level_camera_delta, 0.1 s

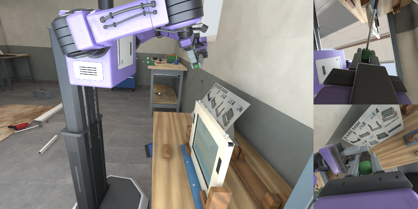R 194 57 813, 48 82 30, -26 46 -85, 30. L 213 89 825, -24 52 -82, 83 -33 -45, 27. Base. Camera 496, 2 37 93, 100 -5 0

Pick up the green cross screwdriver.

R500500500500501500470 L500500500500499500528 B500500500
